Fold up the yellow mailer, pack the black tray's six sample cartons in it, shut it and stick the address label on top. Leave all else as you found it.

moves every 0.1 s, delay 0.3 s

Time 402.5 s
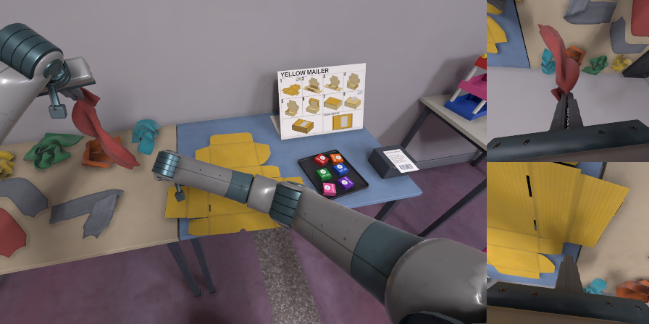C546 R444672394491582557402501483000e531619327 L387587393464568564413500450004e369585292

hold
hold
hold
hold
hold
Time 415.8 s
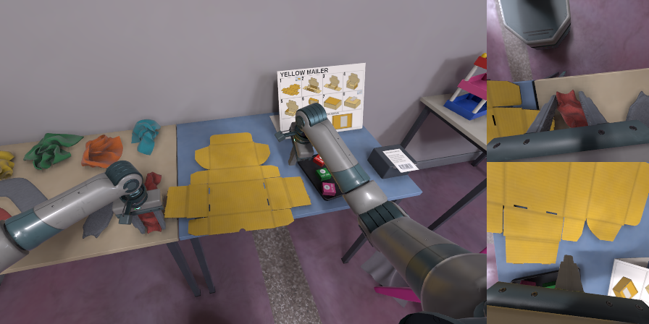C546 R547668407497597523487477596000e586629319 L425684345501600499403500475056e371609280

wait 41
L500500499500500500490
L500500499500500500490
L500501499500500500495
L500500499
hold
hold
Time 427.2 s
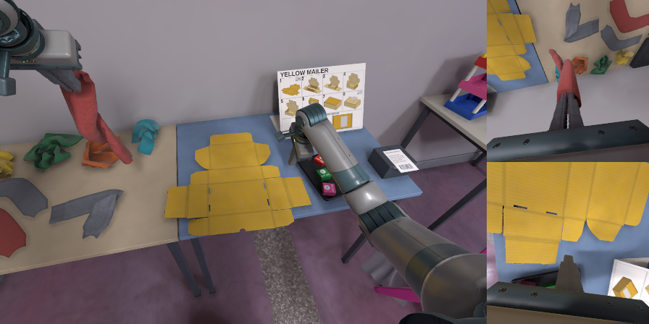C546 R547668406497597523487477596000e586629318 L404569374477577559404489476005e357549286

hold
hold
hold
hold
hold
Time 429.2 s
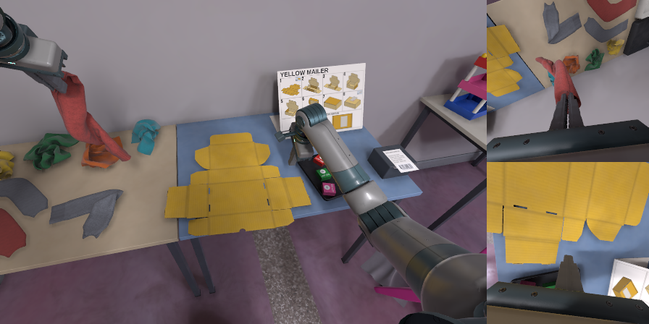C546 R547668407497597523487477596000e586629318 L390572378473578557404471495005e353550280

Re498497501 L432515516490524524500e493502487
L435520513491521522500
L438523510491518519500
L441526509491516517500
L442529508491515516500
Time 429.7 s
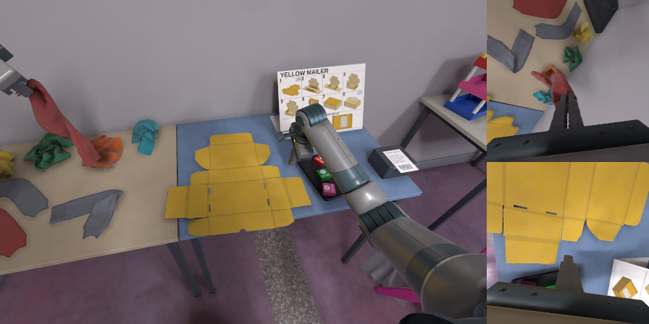C546 R547668407497597523487477596000e586629318 L356581386467576556431440540005e347550270

L444529508491514515500
L448526507492513514500
L460520505494510512500
L473514503496507509500
L487506501498504505500
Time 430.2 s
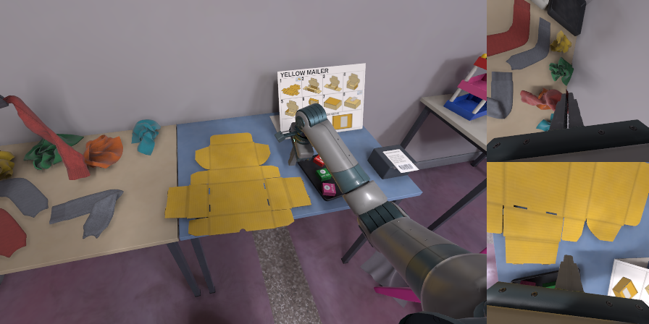C546 R547668407497597523487477596000e586629318 L330593390462576553459435564005e347554269

hold
hold
hold
L501499499
hold
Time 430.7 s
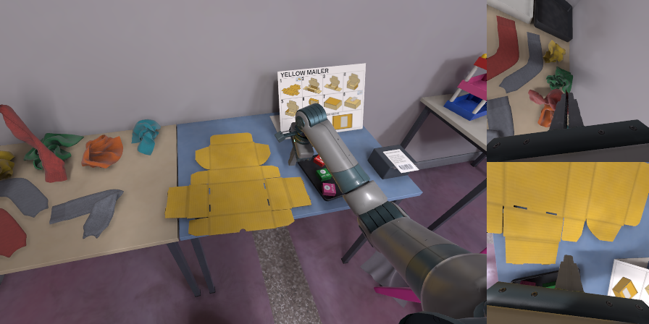C546 R547668406497597523487477596000e586629318 L320598391459574553471435570005e347555270

hold
L503498499
hold
L502498499
hold
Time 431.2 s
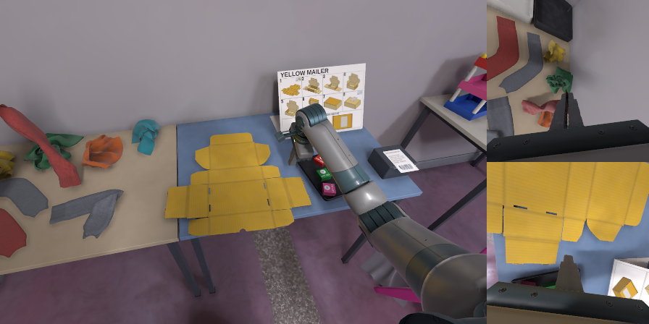C546 R547668406497597523487477596000e586629318 L320599391459575552471435570005e347555270

hold
hold
hold
hold
hold
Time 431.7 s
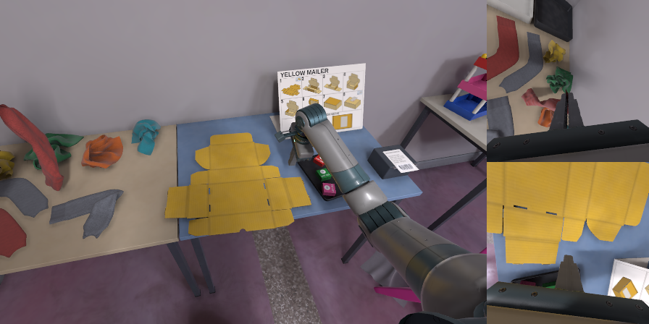C546 R547668406497597523487477596000e586629318 L320599391459575552471435570005e347555270

hold
hold
hold
hold
hold
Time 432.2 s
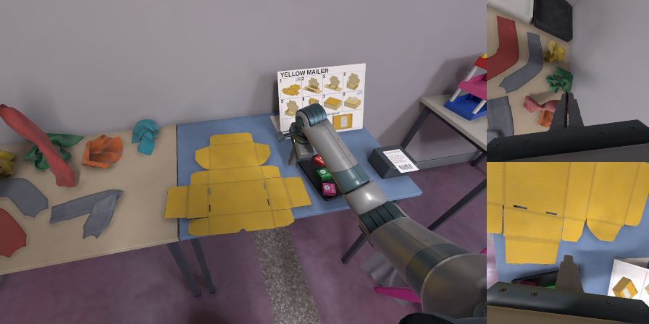C546 R547668406497597523487477596000e586629318 L320599391459575552471435570005e347555270

hold
hold
hold
hold
hold
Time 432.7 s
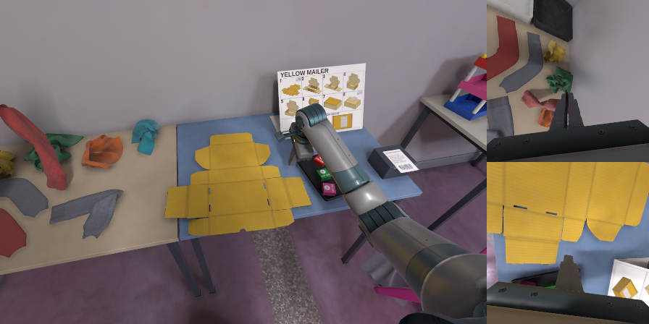C546 R547668406497597523487477596000e586629318 L320599391459575552471435570005e347555270

hold
hold
hold
hold
hold
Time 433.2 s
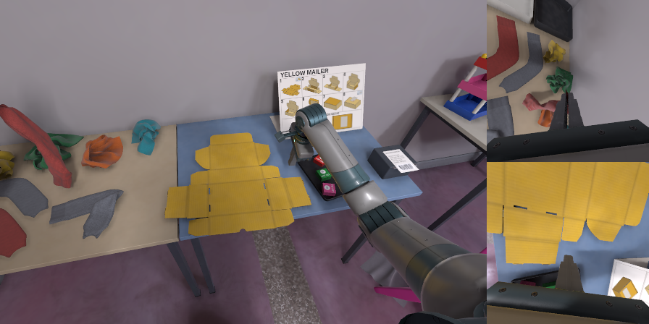C546 R547668406497597523487477596000e586629318 L320599391459575552471435570005e347555270

hold
hold
hold
hold
hold
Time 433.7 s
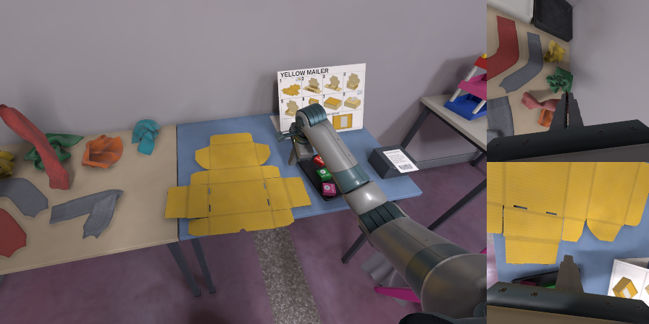C546 R547668406497597523487477596000e586629318 L320599391459575552471435570005e347555270

hold
hold
hold
hold
hold
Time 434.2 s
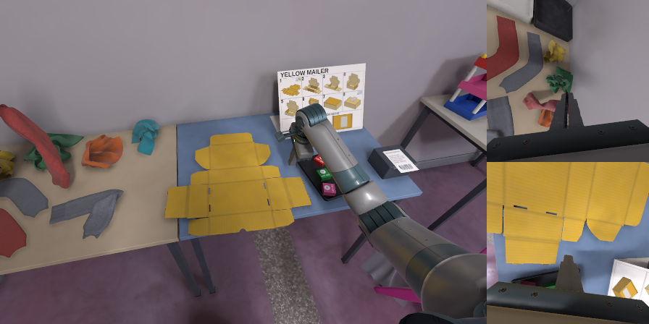C546 R547668406497597523487477596000e586629318 L320599391459575552471435570005e347555270

hold
hold
hold
hold
L509501502499501501500e504498508
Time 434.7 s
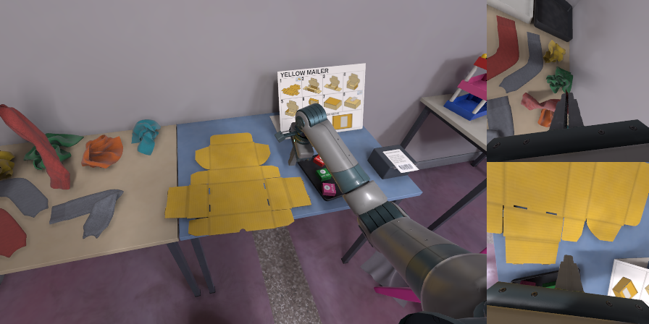C546 R547668406497597523487477596000e586629318 L320599391459575552471435570005e347555270

L519504506e506499511
L531507511499501501500e510501518
L540510514498502500500e513505523
R501499500 L544513515497502500500e515505524
L545516515497502501500e517505527
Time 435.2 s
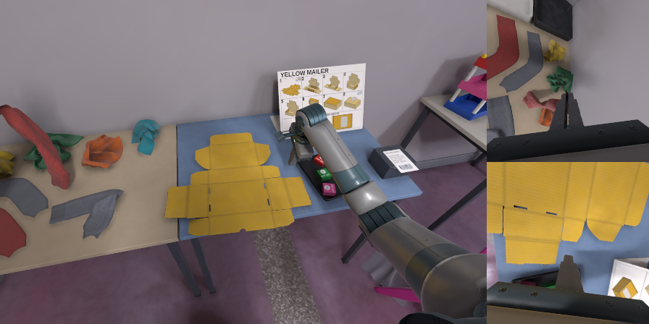C546 R547667407497597523487477596000e586629319 L324599393459575552472435571005e348554272

L545520514496503502500
L546524514496503502500
L546527513495503502500
L546527512495503502500
L546528512494504502500
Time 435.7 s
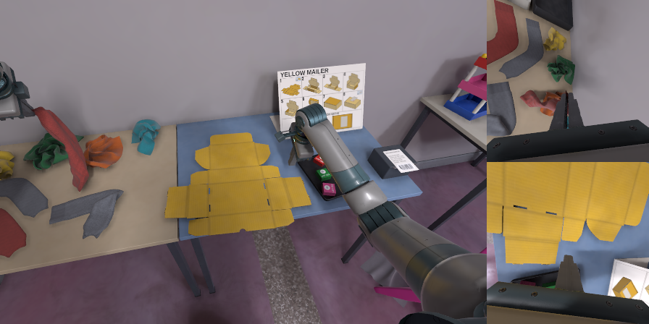C546 R547668407497597523487477596000e586629318 L343607400460577550475438574005e355557283

L545529510494505503500
L544532508493507504500
L542533505493508505500e525512524
L540534503492508505500e525510522
L539535501492509505500
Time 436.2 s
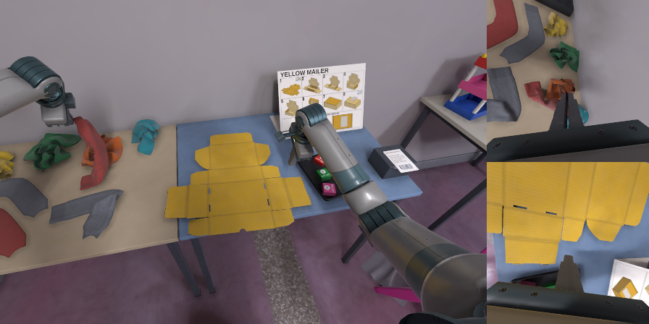C547 R547668406497597523487477596000e586629318 L362620406459579546481444581005e364563294

L539536499492510505500
L538536496491510505500
L534535490491511506500
L531534485490511506500
L529532481490512507500
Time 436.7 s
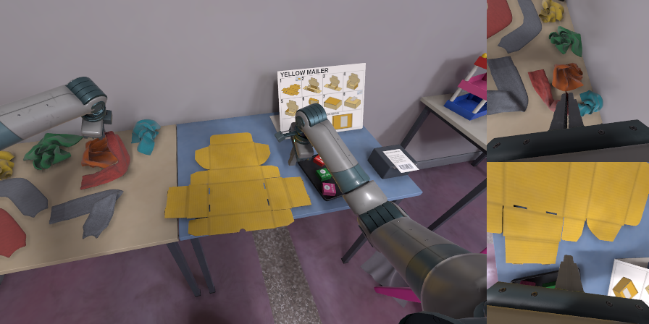C547 R547668406497597523487477596000e586629318 L378635407459581542495452588005e372567301

L528531479490512507500
L528532477490512507500
L528531476490511506500
L527530477491510506500
L527528478492509505500
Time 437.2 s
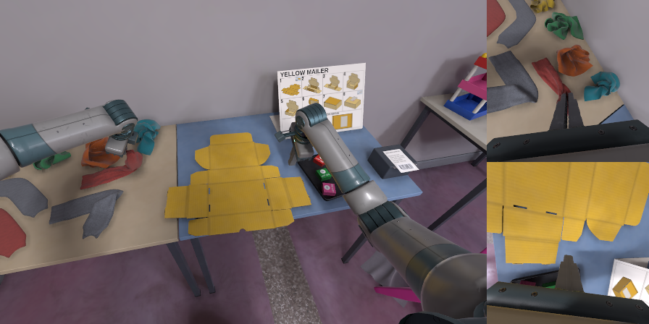C547 R547668406497597523487477596000e586629318 L392650402458583537515466593005e378573305

L526525480493508505500e515510507
L525523480493508504500
L525522480494507504500
L524523480494507504500
L525522480495507504500
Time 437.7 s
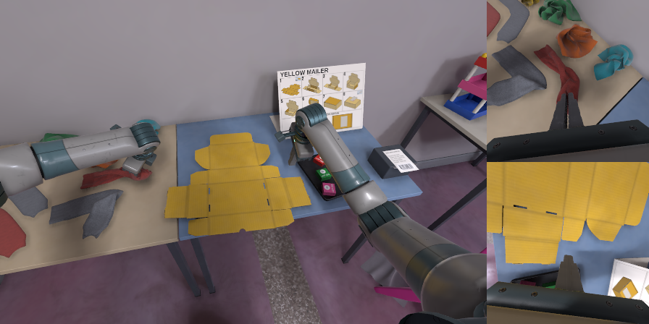C547 R547668406497597523487477596000e586629318 L406665391455584532533482593005e385579308

L525521481495507504500
L521519483495505503500
L516517487496504502500
L509510492
L504504496499502501500
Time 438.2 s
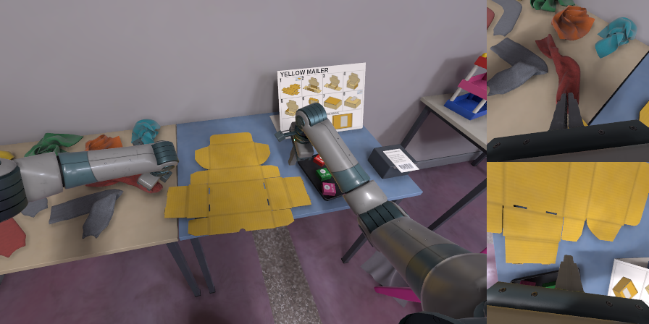C547 R547668406497597523487477596000e586629318 L417675383454583530543492590005e391585310

hold
hold
L500499499
hold
hold
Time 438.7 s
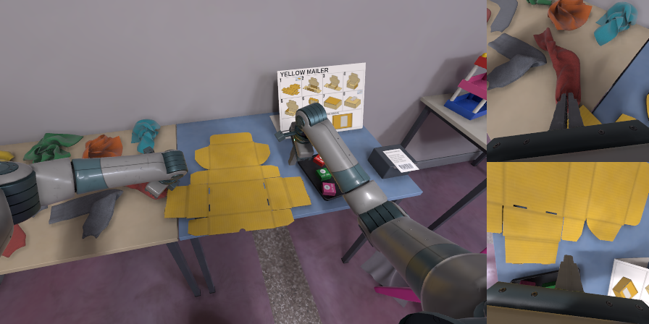C547 R547668406497597523487477596000e586629318 L420679381453583529546495589005e393586310

hold
L499499499
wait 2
L494493502501499499500
L487485506503497498500
L476472513505494496500
L467462519507492495500
L460454523508491494500e475475492
L458451522508490494500e475472491
L457448521509490494500
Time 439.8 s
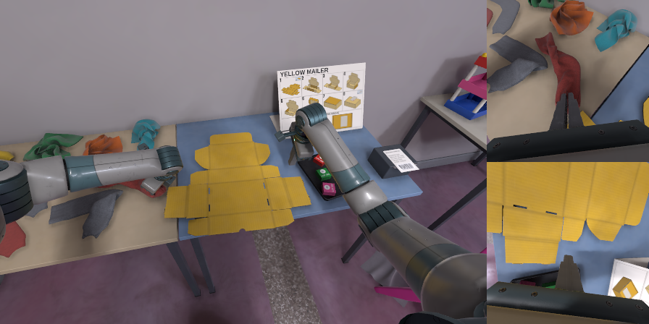C547 R547668406497597523487477596000e586629318 L414673384454584530542490590005e387582308

L457448519509489494500
L453445516511488493500
L449442513512487493500
L445439509513486492500
L445437507514486492500
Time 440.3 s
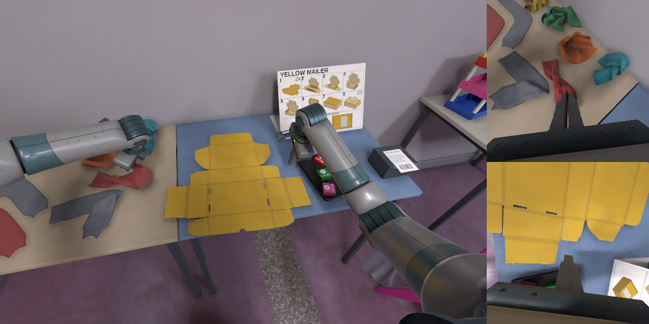C547 R547668406497597523487477596000e586629318 L398653393457584534527476593005e377572304

L446437506514486492500e475474479
L449438506513486493500e480477481
L448439506513486493500e483478483
L447441505512487493500
L444446502511489494500
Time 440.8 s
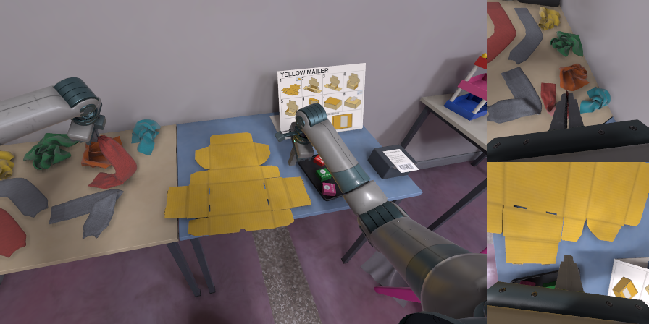C546 R547668406497597523487477596000e586629318 L374627398459581541504456590005e364562293

L443452499509493496500
L442460496507496498500
L441464494505498499500
L442467493505499500500
L445469492504499500500e492488487
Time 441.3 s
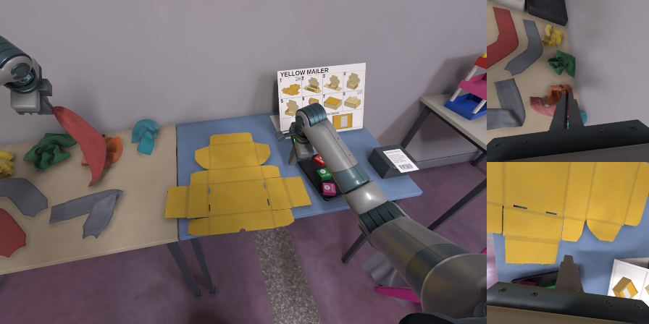C547 R547668406497597523487477596000e586629318 L350602400459578547483443580005e356553284

Re496500501 L455474493504499500500e495490492
L468479495503499500500
L483489496
hold
L500497499
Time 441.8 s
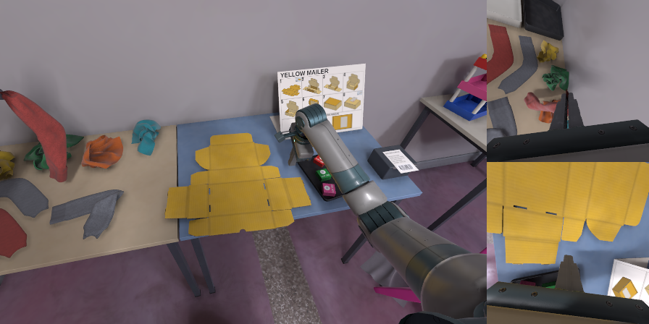C546 R547668407497597523487477596000e586629318 L325589397459575552481438576005e351549277

hold
hold
hold
hold
L503498499
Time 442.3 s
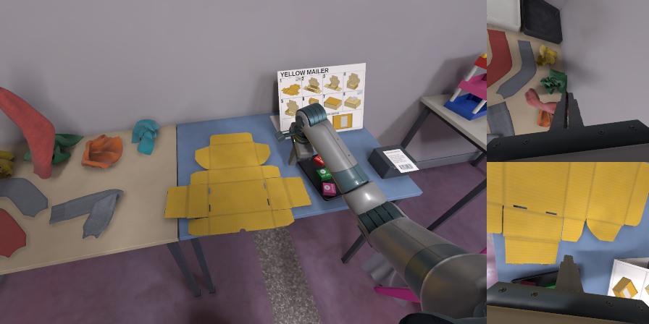C546 R547668407497597523487477596000e586629318 L320586397459574552481437575005e350547276

hold
hold
hold
hold
hold
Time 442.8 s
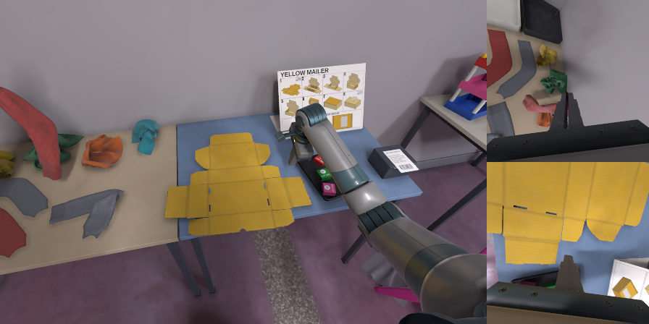C546 R547668407497597523487477596000e586629318 L321586397459574552481437575005e350547276

hold
hold
hold
hold
hold
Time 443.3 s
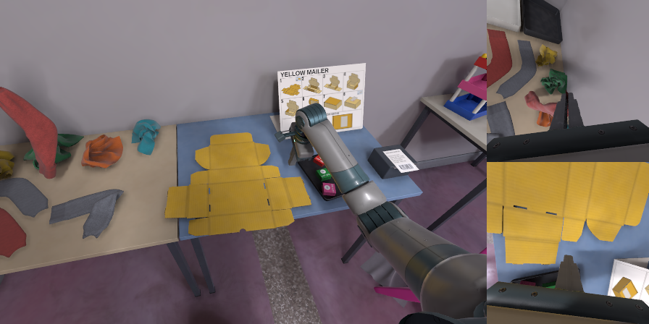C546 R547668407497597523487477596000e586629318 L321586397459574552481437575005e351547276

hold
hold
hold
hold
hold
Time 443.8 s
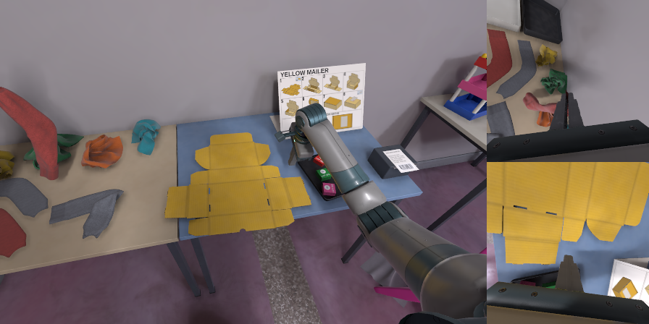C546 R547668407497597523487477596000e586629318 L321586397459574552481437575005e351547276

hold
hold
hold
hold
hold
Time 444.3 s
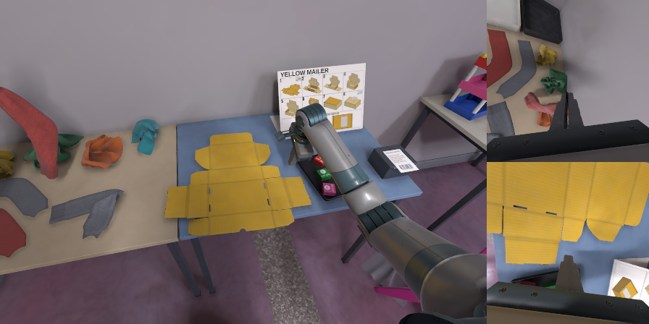C546 R547668407497597523487477596000e586629318 L321586397459574552481437575005e351547276

hold
hold
hold
hold
hold
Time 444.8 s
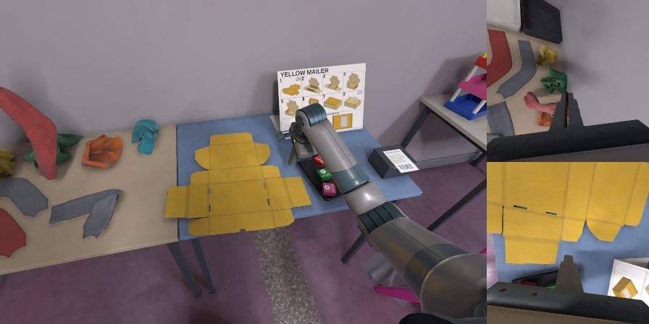C546 R547668407497597523487477596000e586629318 L321586397459574552481437575005e351547276

hold
hold
hold
hold
hold
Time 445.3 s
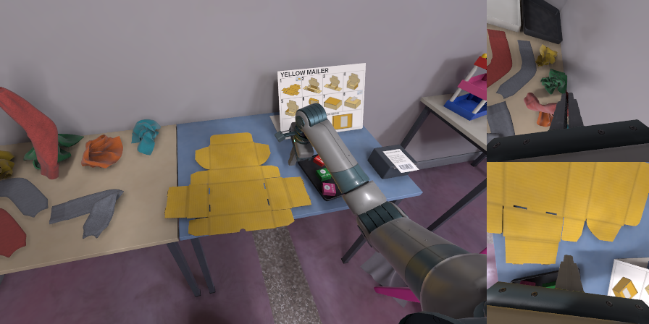C546 R547668407497597523487477596000e586629318 L321586397459574552481437575005e351547276

hold
hold
hold
L504503500502497497500
L507509501504493495500
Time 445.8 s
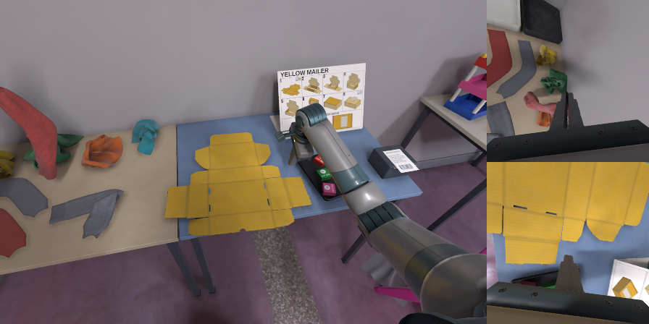C546 R547668407497597523487477596000e586629318 L321586397459574552481437575005e351547276

L510515504506489492500
L513519506507487491500
L517523507506488492500
L521525507504492494500
L526526507502495496500
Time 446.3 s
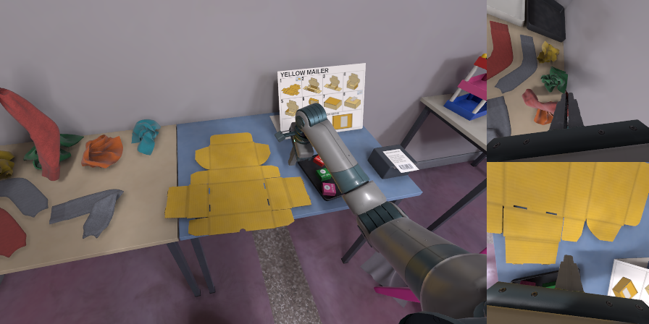C546 R547668407497597523487477596000e586629318 L323589398459575552470435570005e351550277

L529526506
L531528505499499499500
L531530504498500499500
L533531503497500500500
L534530503497501501500e513512517
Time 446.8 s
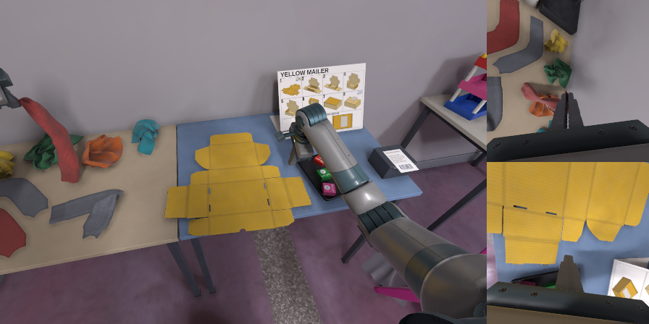C546 R547668407497597523487477596000e586629318 L332600401459575552458434563005e353555280

L535530502497501502500e513510516
L536531502496502502500
L536531500496502502500
L535531500495503502500
L535531498495504503500
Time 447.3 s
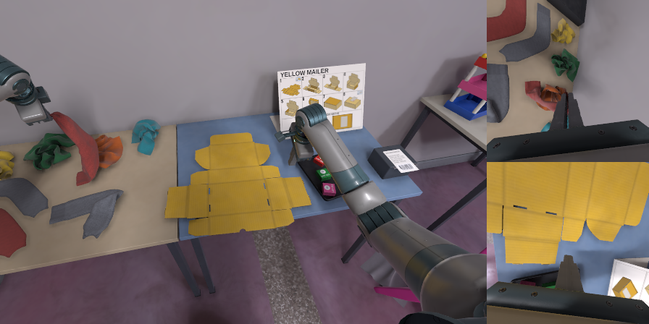C546 R547668407497597523487477596000e586629318 L347616403459577549460437566005e358561287

L535531497495505504500
L536531497496505504500
L535532497496505504500
L534532496496505505500
L532531494495505506500
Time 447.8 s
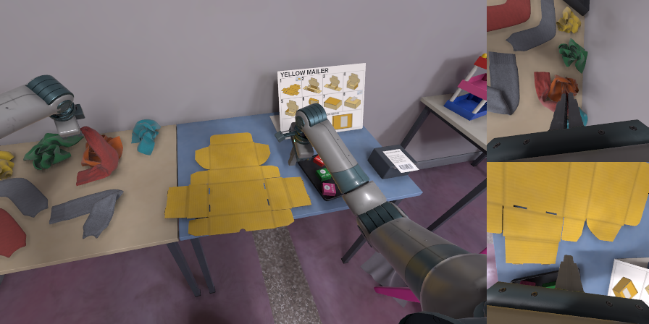C547 R547668406497597523487477596000e585629318 L361629404458579545466440572005e363566291

L531529492496505507500e518514514
L530528490496506508500e517512513
L529527488496506509500
L528527487496507510500
L528526487496507511500
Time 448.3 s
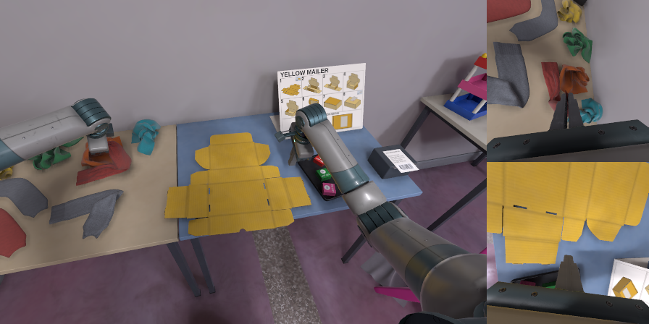C547 R547668406497597523487477596000e585629318 L377645402454578543478443579005e370574298

L529525487497507511500
L528524487497506511500
L526523487497506511500
L525522487496506511500
L524520487496506510500
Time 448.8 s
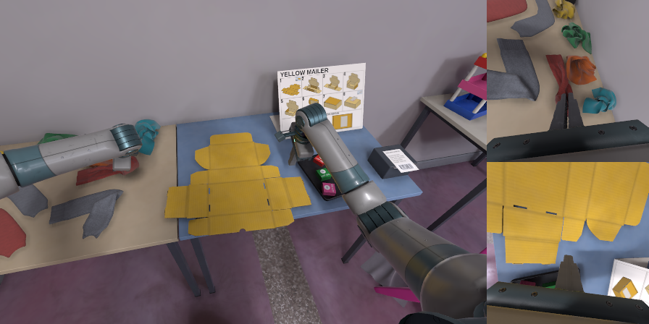C547 R547668406497597523487477596000e585629318 L390657397447572544495445583005e377581302

L523518487496506510500
L523517487496505510500
L524517487496506511500
L524516487496505511500e527512511
L525517487496506511500
